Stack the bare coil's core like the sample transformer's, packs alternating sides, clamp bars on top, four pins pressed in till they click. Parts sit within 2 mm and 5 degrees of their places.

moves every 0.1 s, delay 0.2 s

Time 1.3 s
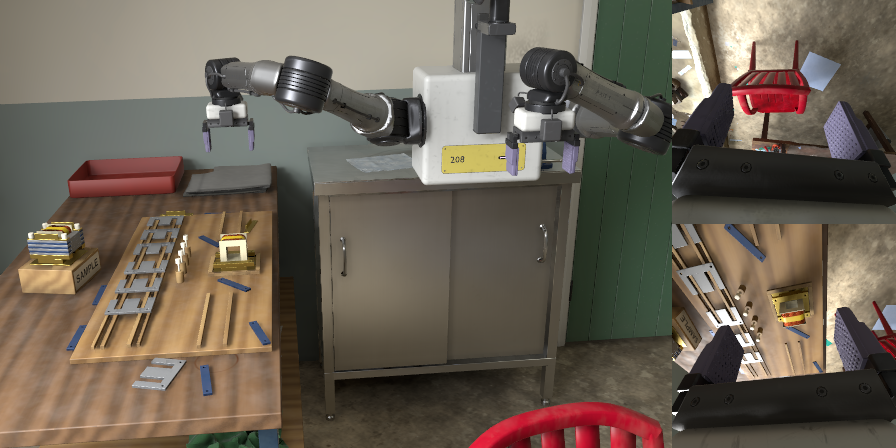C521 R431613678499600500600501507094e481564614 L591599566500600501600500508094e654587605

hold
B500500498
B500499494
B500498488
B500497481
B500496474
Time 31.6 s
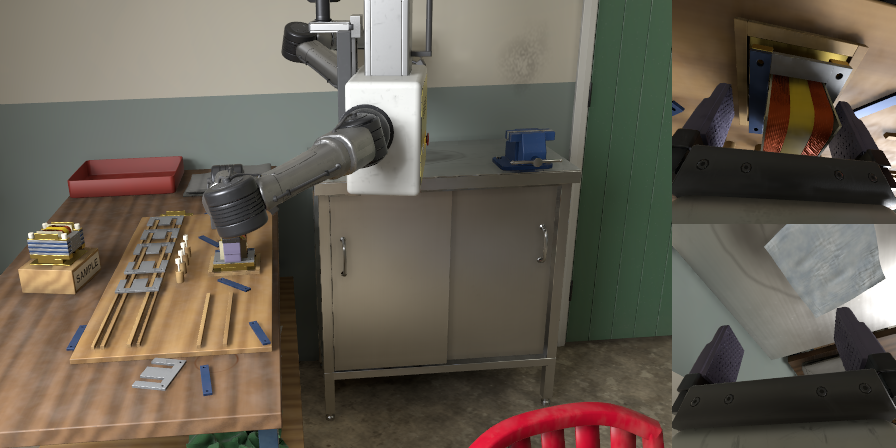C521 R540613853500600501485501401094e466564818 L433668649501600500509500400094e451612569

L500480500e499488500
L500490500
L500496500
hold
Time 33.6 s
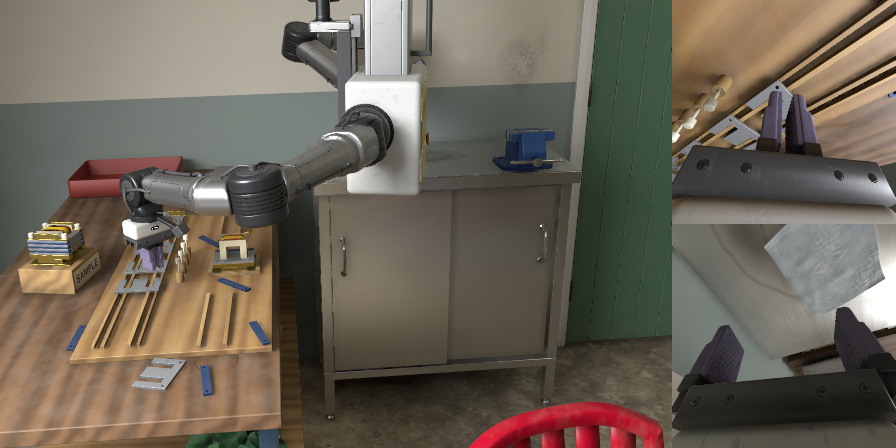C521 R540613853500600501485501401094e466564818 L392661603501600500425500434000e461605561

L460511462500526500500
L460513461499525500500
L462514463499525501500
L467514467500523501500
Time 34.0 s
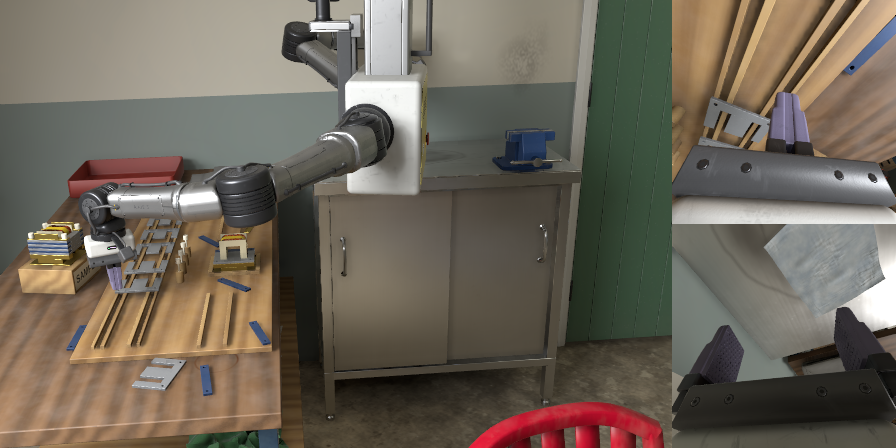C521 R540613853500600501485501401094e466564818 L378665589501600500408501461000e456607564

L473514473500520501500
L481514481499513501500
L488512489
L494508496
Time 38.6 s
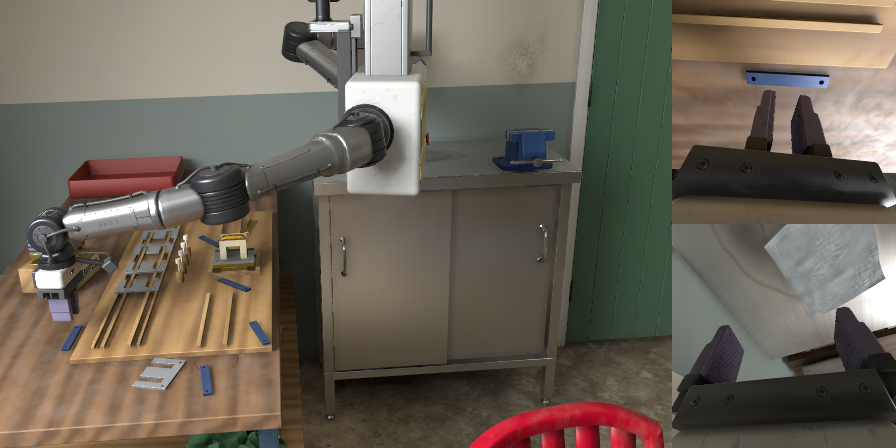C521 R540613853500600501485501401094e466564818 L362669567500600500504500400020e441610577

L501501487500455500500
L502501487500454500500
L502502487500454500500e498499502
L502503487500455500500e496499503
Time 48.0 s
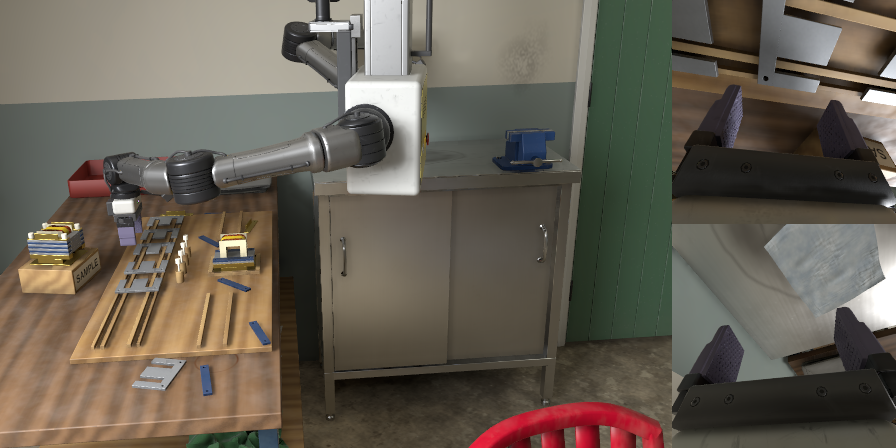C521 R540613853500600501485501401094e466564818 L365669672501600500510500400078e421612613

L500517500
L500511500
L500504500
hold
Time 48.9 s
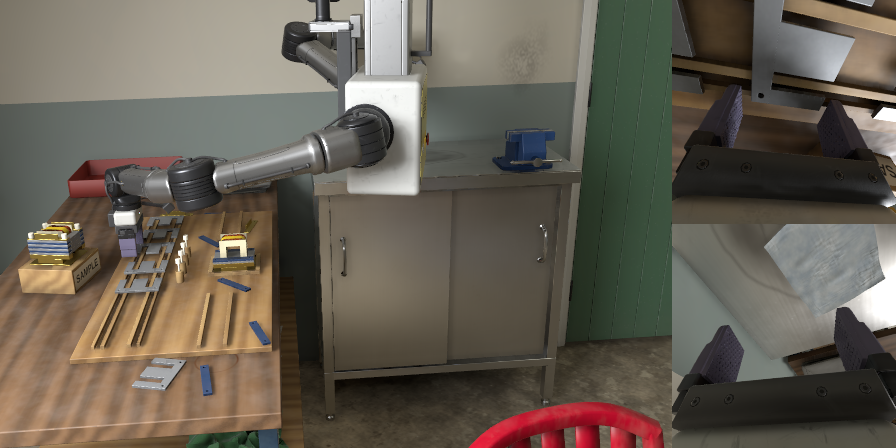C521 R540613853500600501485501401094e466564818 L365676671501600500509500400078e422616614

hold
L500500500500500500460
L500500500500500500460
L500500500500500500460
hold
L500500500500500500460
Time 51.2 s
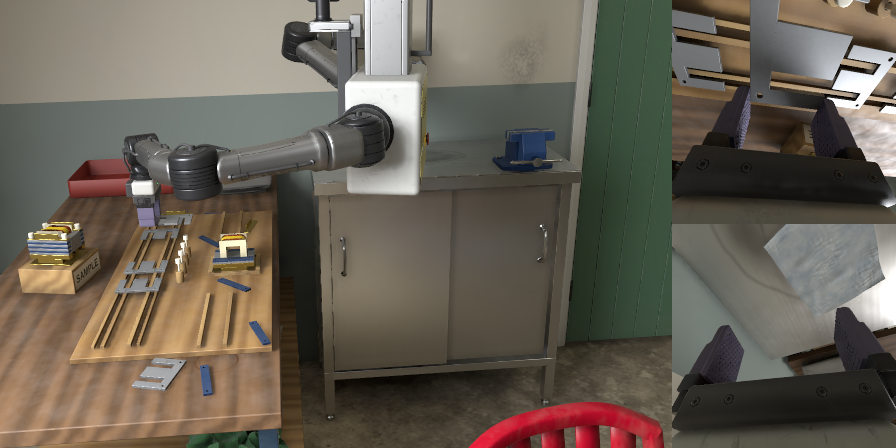C521 R540613853500600501485501401094e466564818 L382656669500600500508500400063e425606602

L559514490e516506473
L555520490e515510477
L544523491e512510483
L532522492
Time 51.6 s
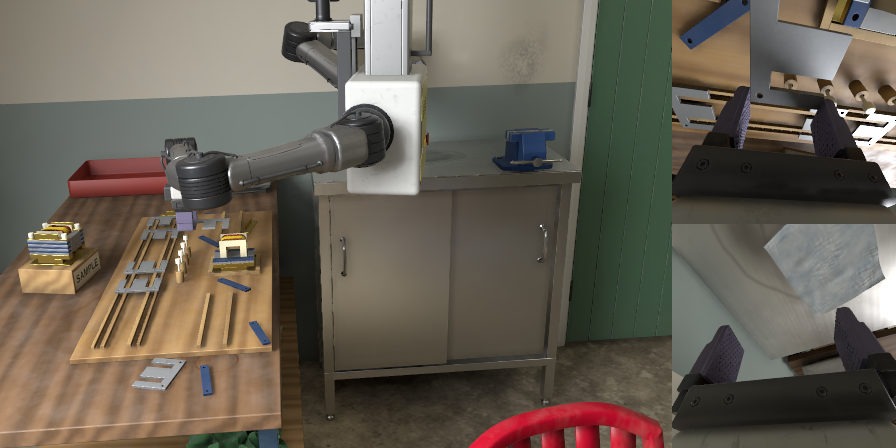C521 R540613853500600501485501401094e466564818 L406659666500600500508500400063e432607590

L518520492
L509516493
L503510496
hold
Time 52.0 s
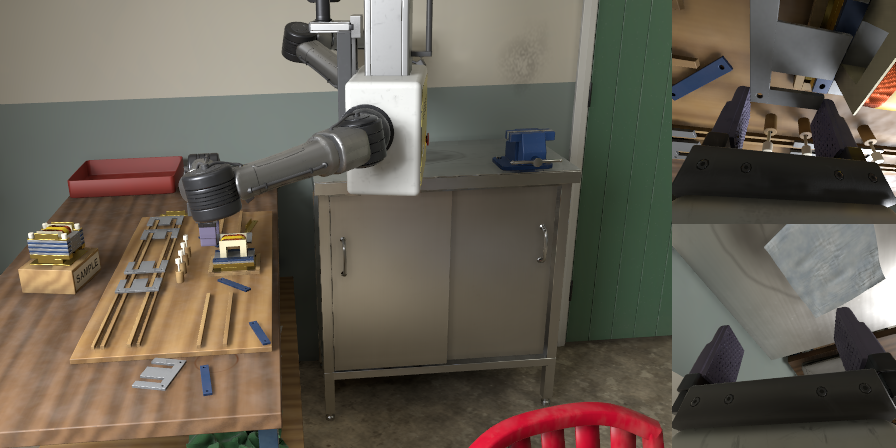C521 R540613853500600501485501401094e466564818 L418669662500600500508500400063e437612583

hold
hold
L501500499
L502502498500501500500
L503503496
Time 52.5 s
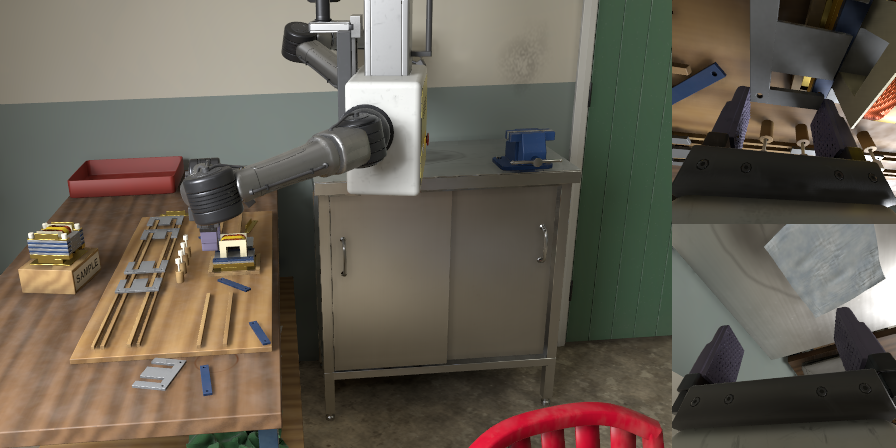C521 R540613853500600501485501401094e466564818 L418670662500600500508500400063e437612583

L503502496
L502500496
L501500496
L500500495
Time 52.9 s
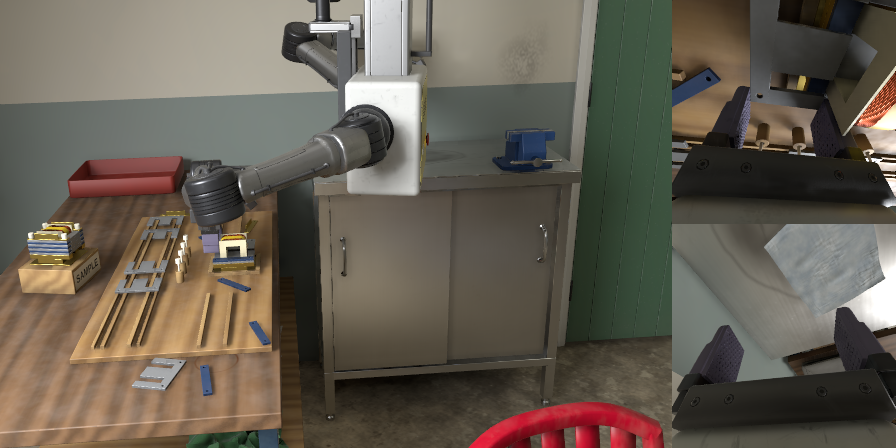C521 R540613853500600501485501401094e466564818 L419671660500600500507500400063e438613582

L500500495
L500500494
L500500494
L500499494
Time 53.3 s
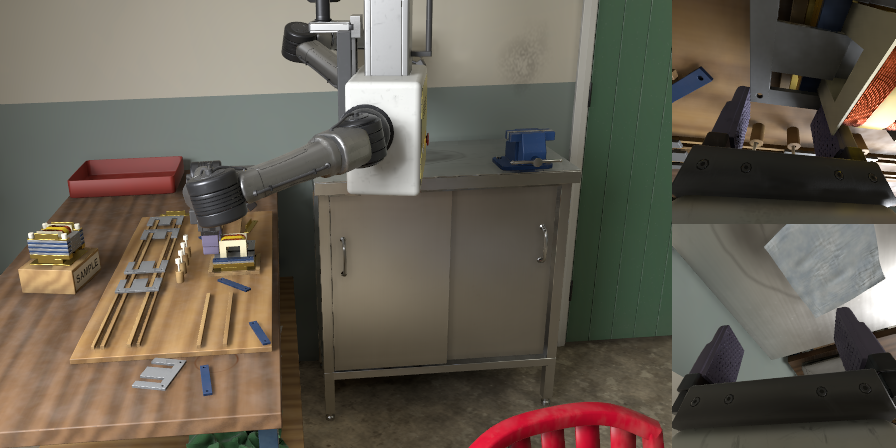C521 R540613853500600501485501401094e466564818 L419671658501600500507500400063e440612580

L501499495
L501499495
L500500495
L500500495
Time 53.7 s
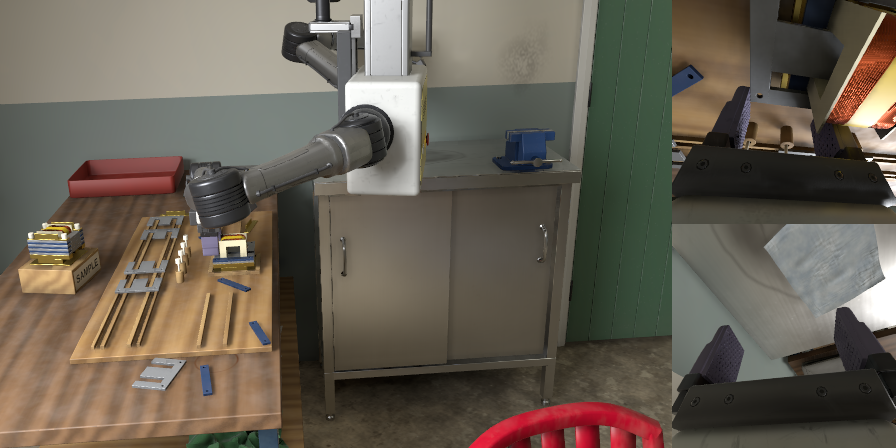C521 R540613853500600501485501401094e466564818 L419671656500600500507500400063e441612578

L500499494
L500499494
L501500494
L501500495
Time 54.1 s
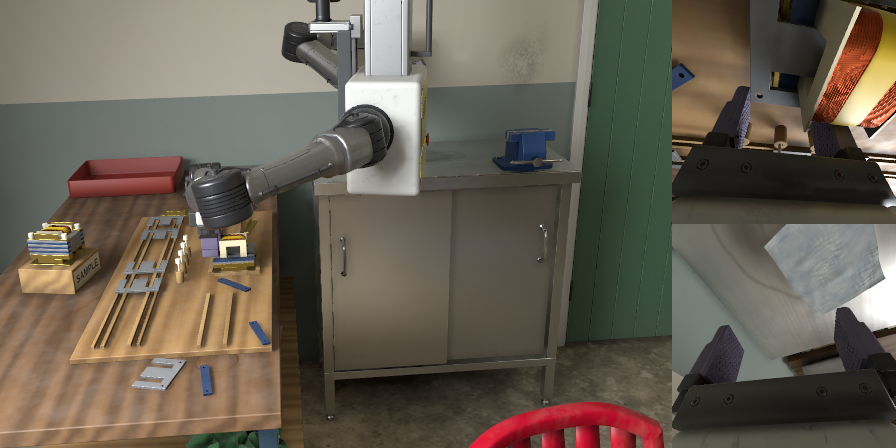C521 R540613853500600501485501401094e466564818 L419671654500600500507500400063e443612576

hold
hold
hold
L500500500500500500514
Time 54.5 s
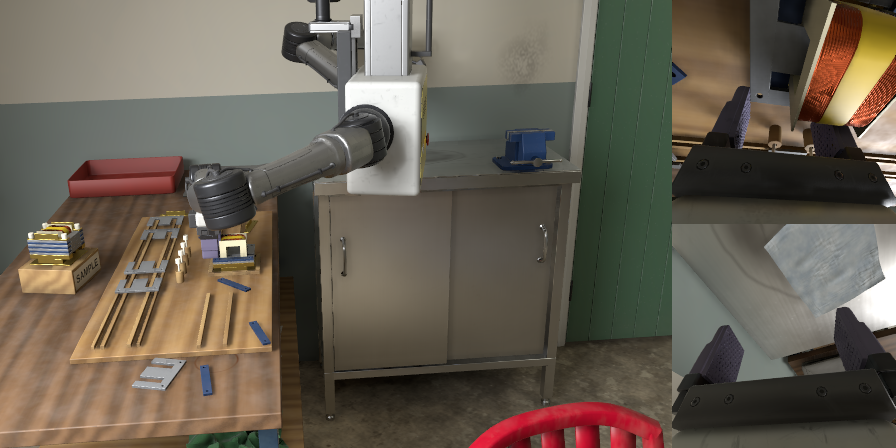C521 R540613853500600501485501401094e466564818 L420671652500600500507500400063e444612575

L500500500500500500506
L500499500
hold
hold
hold
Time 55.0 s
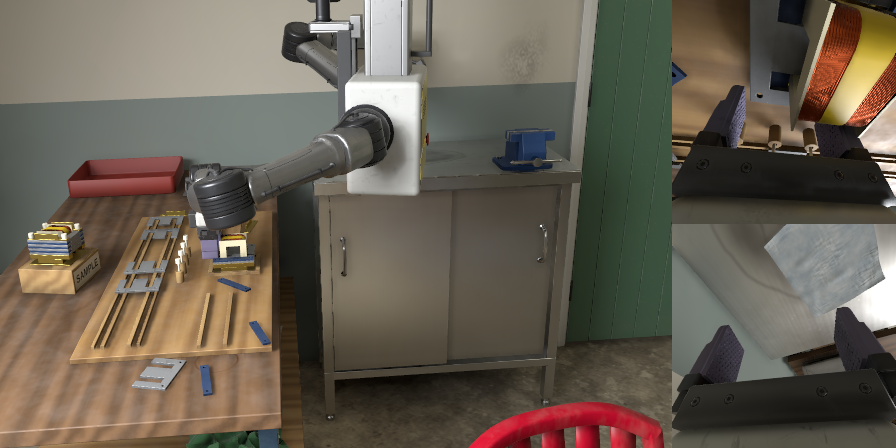C521 R540613853500600501485501401094e466564818 L420671652500600500507500400069e444612575

hold
L500499500
L499497500
L499495500
L500494500
hold
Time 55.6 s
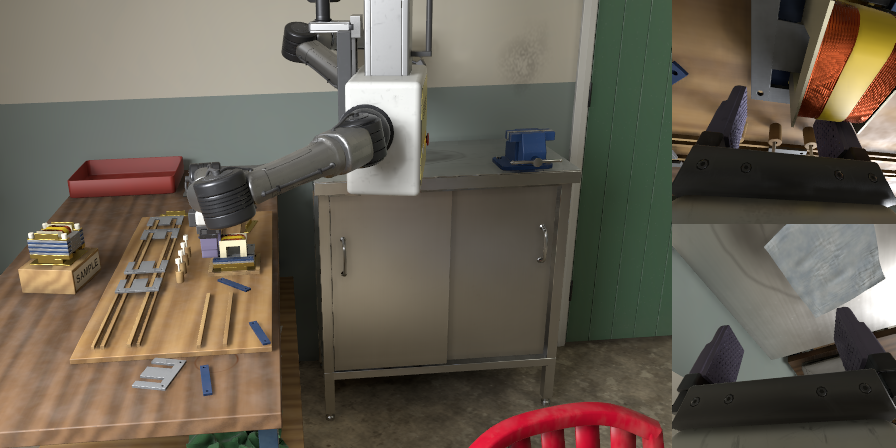C521 R540613853500600501485501401094e466564818 L419670652500600500507500400069e444611575

hold
hold
L500500491500499500525
L503500484500498500500
L513500487
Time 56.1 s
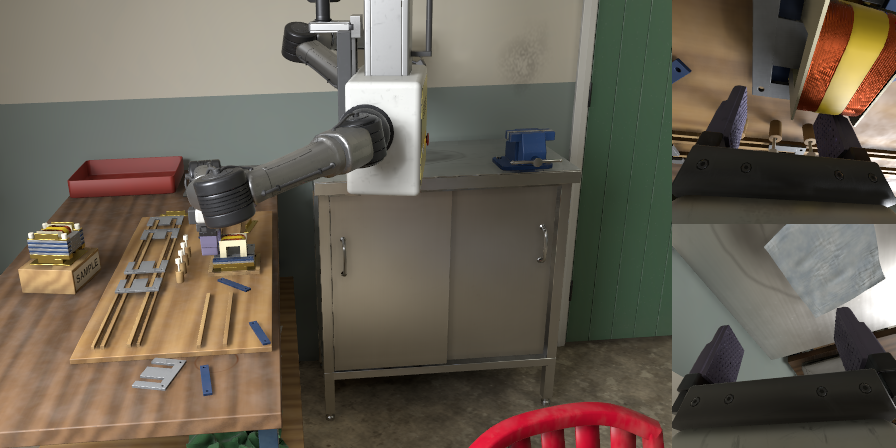C521 R540613853500600501485501401094e466564818 L420669652500600500507500400069e444611575

L524501496
L529500502499500500500e503498498
L528499503497500499500
L519498504493500499500
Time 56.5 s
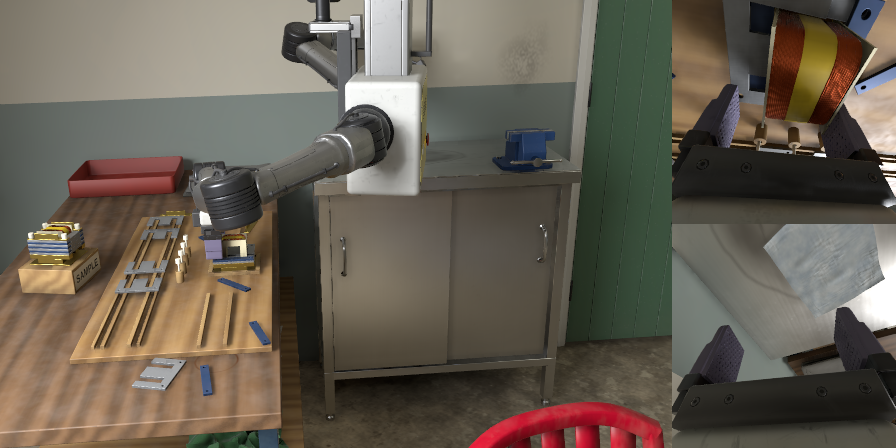C521 R540613852500600501485501401094e466564818 L424669648500600500509500400088e448611571

L510500505491500499500
L503503505493500500500
L501506502496500500500
L501505498498500499500
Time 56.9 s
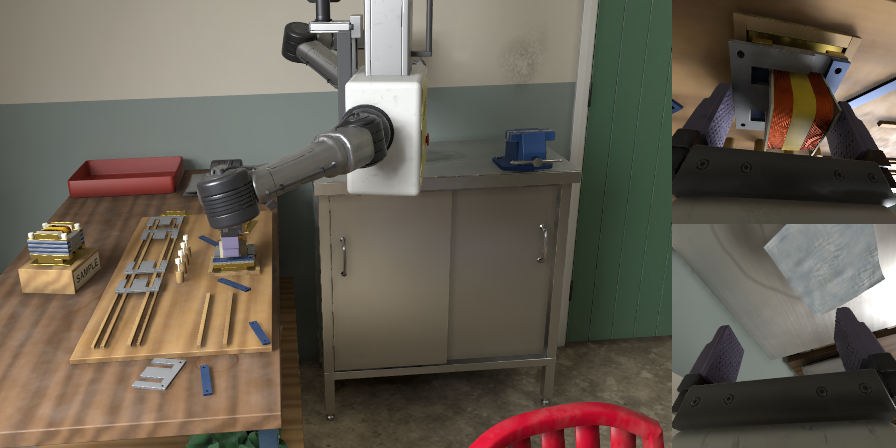C521 R540613852500600501485501401094e466564818 L433668650501600492509492401094e445610574

L500503497
L500502496502500500500
L500502494504500501500
L501502492506500500500
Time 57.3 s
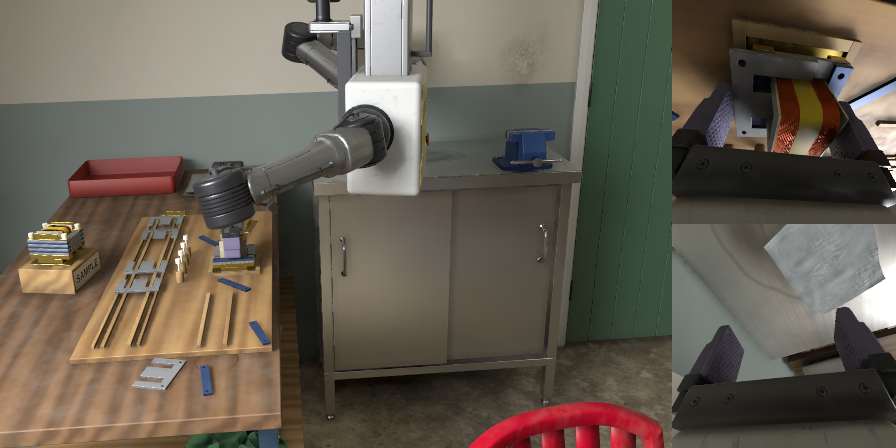C521 R540613853500600501485501401094e466564818 L433670650502599488509488401094e444611575

L501503492507500500500
L501502494506500501500
L500501495505500501500
L500501497
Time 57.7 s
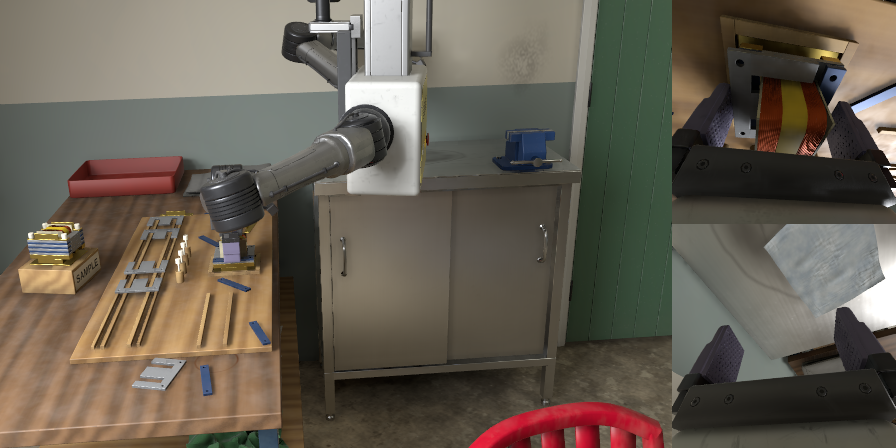C521 R540613853500600501485501401094e466564818 L433671647501600497509496400094e451611569

L500501498
hold
L500499499
L500493501
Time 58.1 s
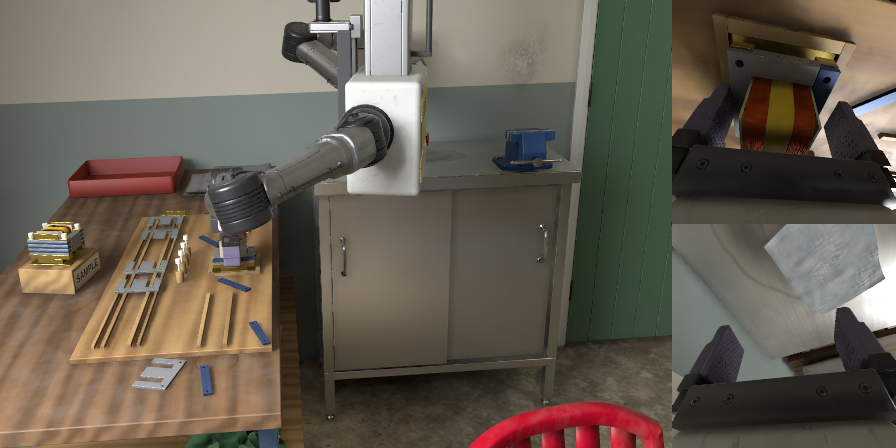C521 R540613853500600501485501401094e466564818 L434672646500600500509500400094e452611568

L500486503
L500477505
L499471505
L499473503
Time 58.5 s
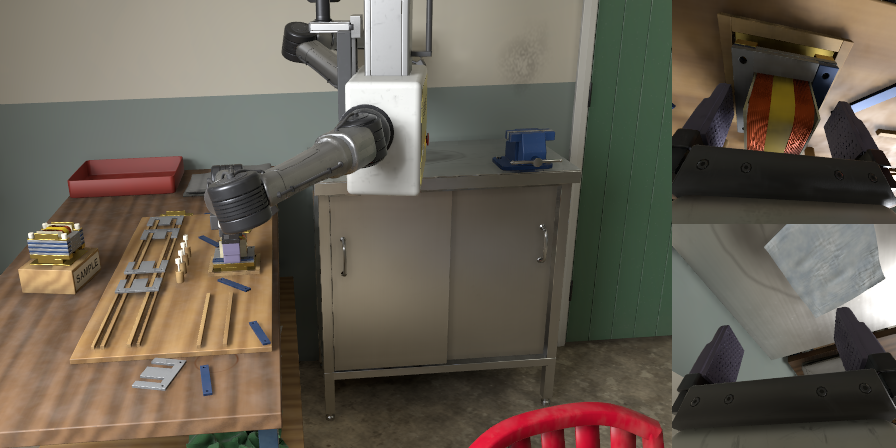C521 R540613853500600501485501401094e466564818 L434669646500600500509500400094e452610568

L500480501
L500490500
hold
hold
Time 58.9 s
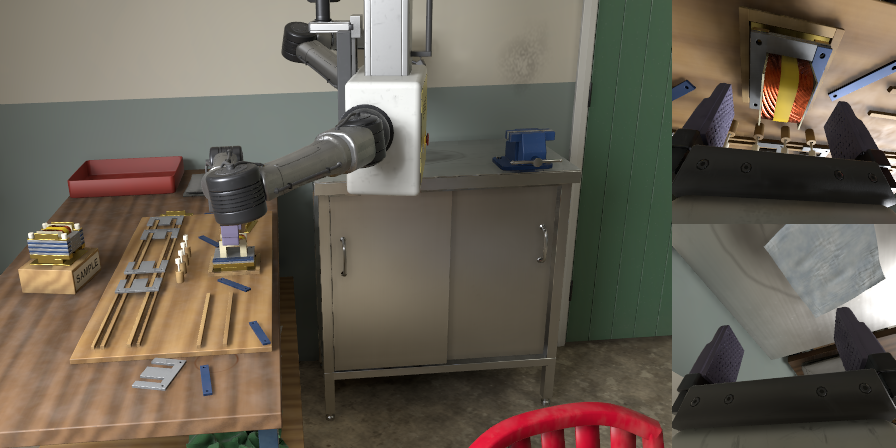C521 R540613853500600501485501401094e466564818 L433658648500600500509500400094e451606568

hold
L498496504500502500460
L495492509500504500460
L489492519500510500460e481495518
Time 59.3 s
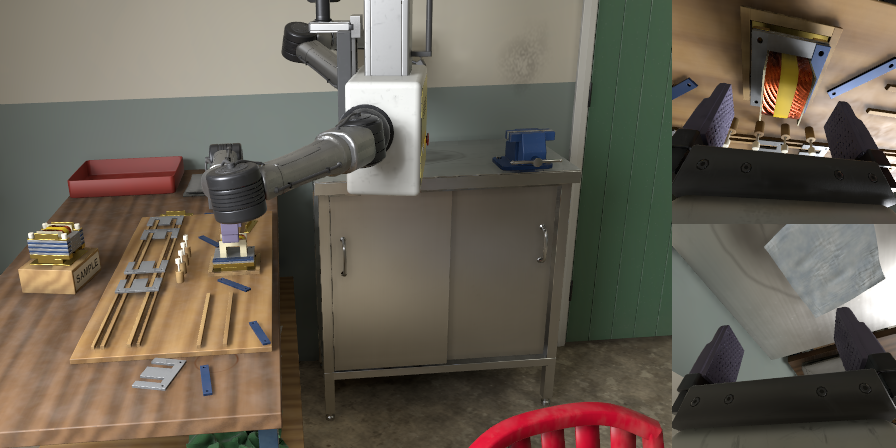C521 R540613853500600501485501401094e466564818 L433658648500600500509500400094e451606568

L484496528500516500500e474497525
L478500537500520500500e468500534
L476503542500523500460e467502539
L474506544501524500460e469504543
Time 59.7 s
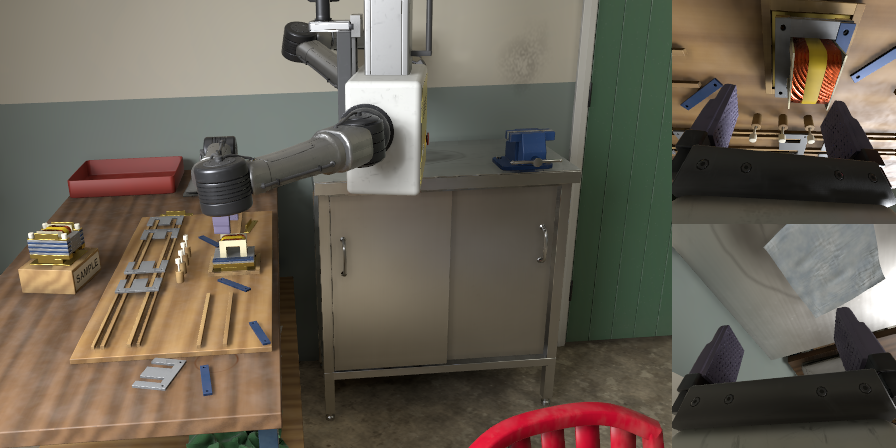C521 R540613853500600501485501401094e466564818 L428655656501600499492499400082e444605574

L474509544501524500462e472503544
L474512544500524500500e475507544
L475513544500524501500e478508545
L476515543500524501500e482508542
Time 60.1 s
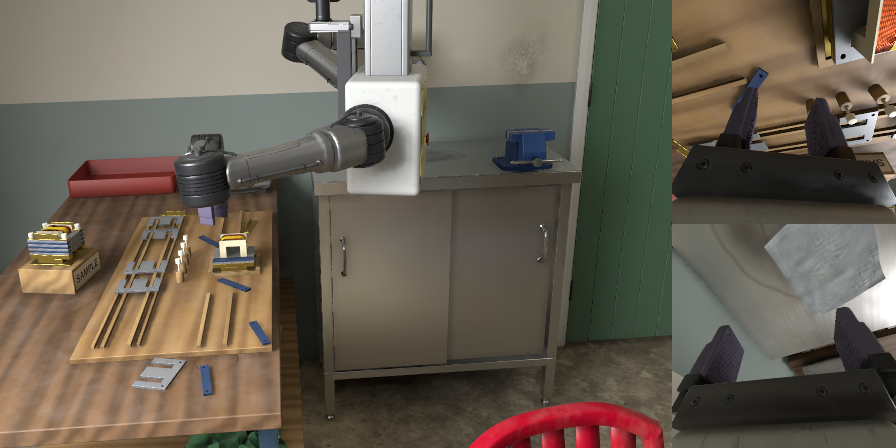C521 R540613853500600501485501401094e466564818 L416659676501600499455500411041e428607596

L476517541500523500500e485508541
L478517535501520500500e489509536
L482516527501517500500e492506530
L489515518500511501500e496508519
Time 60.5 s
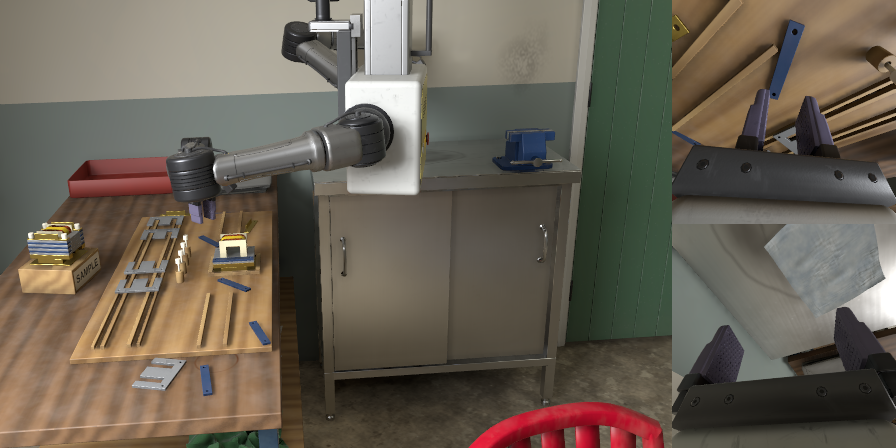C521 R540613853500600501485501401094e466564818 L407664691501600499432500427030e422609609

L494513510500505501500e498507512
L498509504
hold
hold
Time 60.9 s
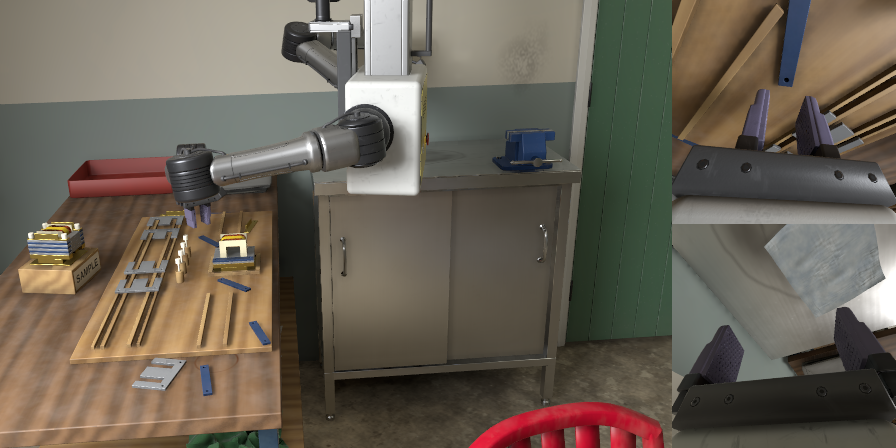C521 R540613853500600501485501401094e466564818 L402670698501600499422500437030e420612619

hold
L500508500500498500500
L500516500500496500500
L501520500500496500500
L501518500
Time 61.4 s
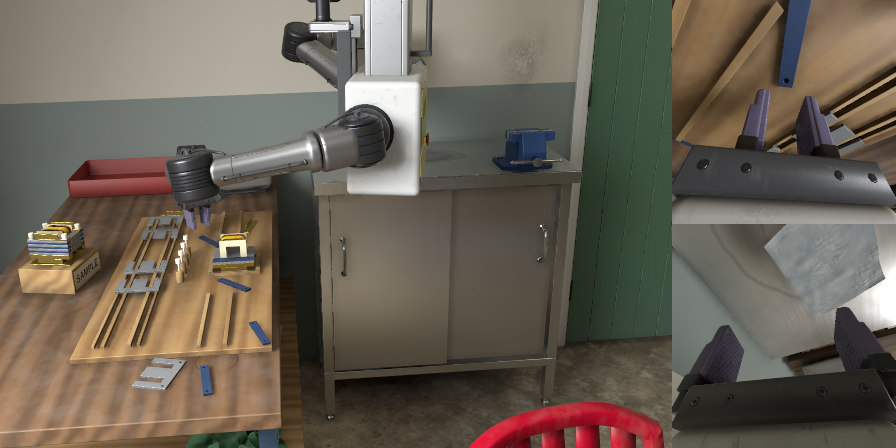C521 R540613853500600501485501401094e466564818 L402673698500600499424500436030e420615619

L501511499
hold
hold
L499500500
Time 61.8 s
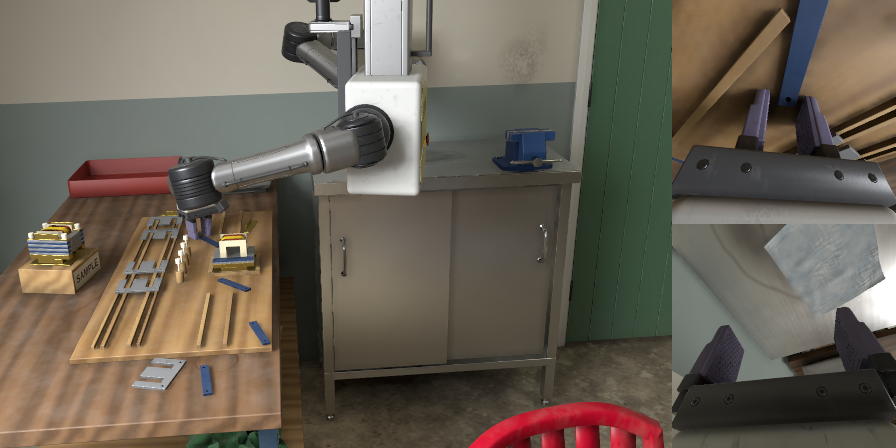C521 R540613853500600501485501401094e466564818 L403678698500600499425500434030e420617620

L500500500500500500470
hold
L500500500
hold
hold
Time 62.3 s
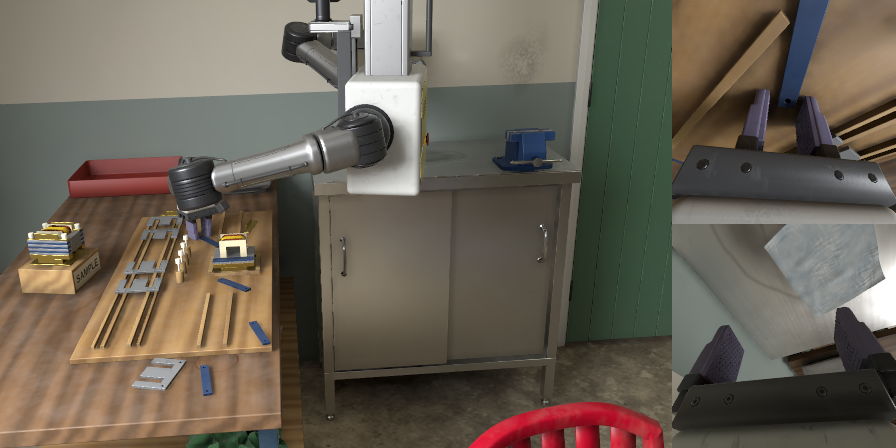C521 R540613853500600501485501401094e466564818 L403678698500600499425500434028e420617619

hold
hold
hold
L500493499
L501485496500498500500
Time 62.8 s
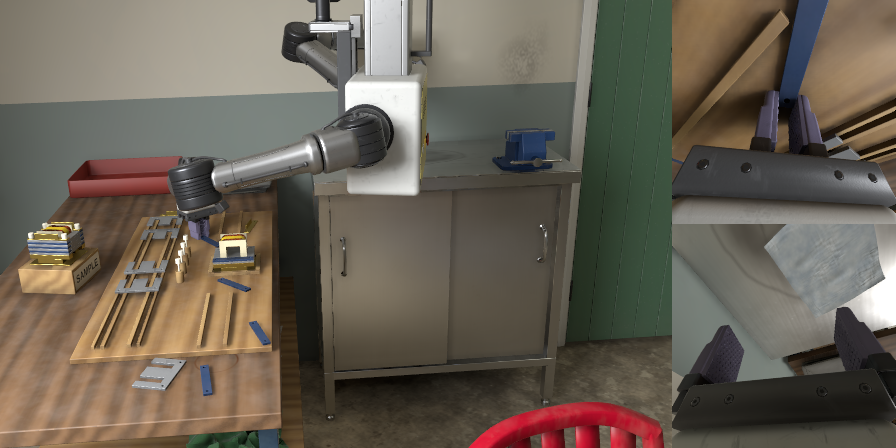C521 R540613853500600501485501401094e466564818 L403678698500600499425500434015e420617619

L504480486500492500500
L509480474500484499500
L513481461500475499500e510487461
L515484451500469500500
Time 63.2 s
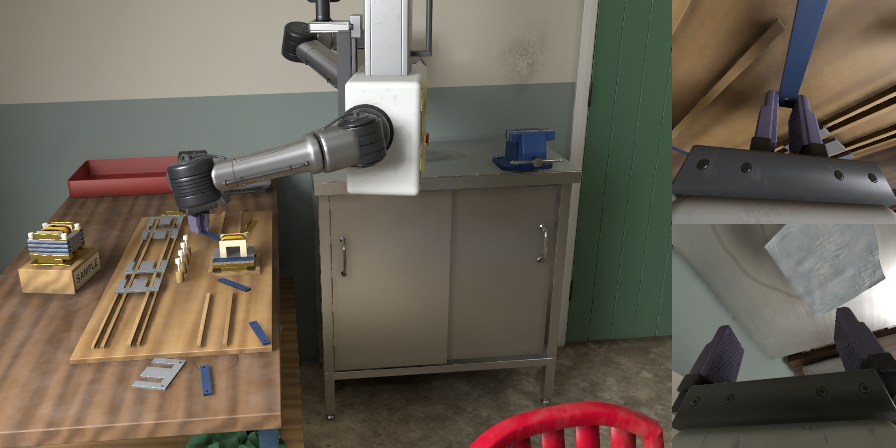C521 R540613853500600501485501401094e466564818 L404673694500600500430500428015e421615617

L516487445499466500500
L517489445500465499500
L517492449500467499500
L517495454500470499500
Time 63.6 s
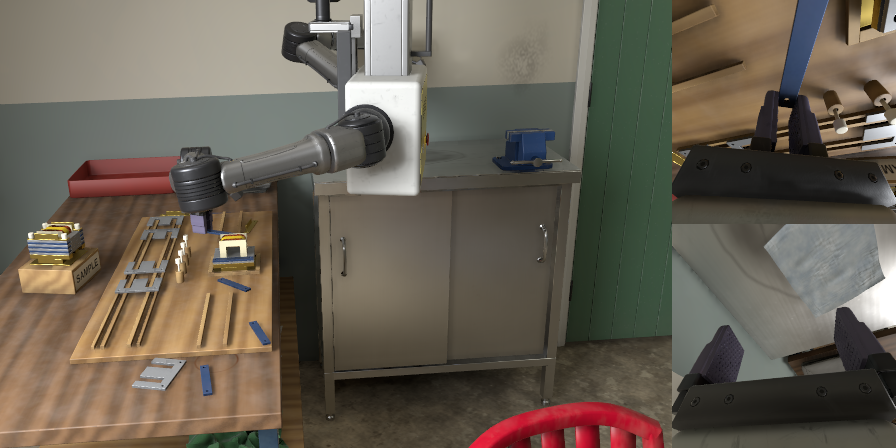C521 R540613853500600501485501401094e466564818 L410666674500600500468500405015e427611598

L514499465499477500500
L510503475499485500500
L507509487500493500500
L504512494
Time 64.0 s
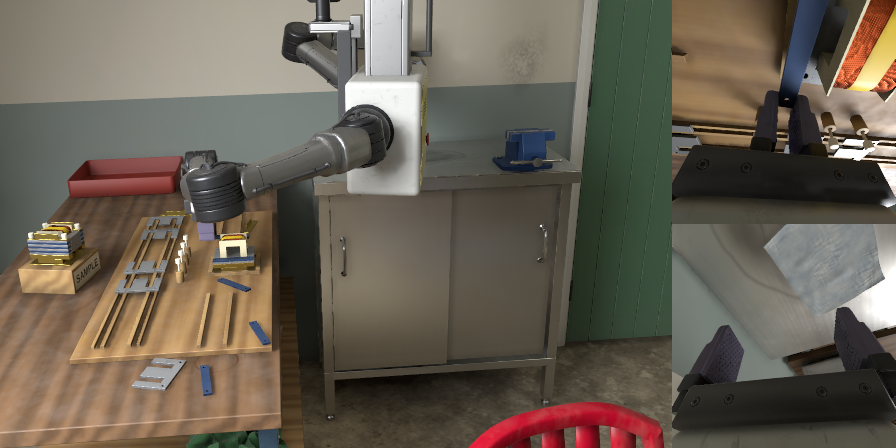C521 R540613852500600501485501401094e466564818 L417664658500600500506500400015e439610580

L503509498
hold
hold
hold
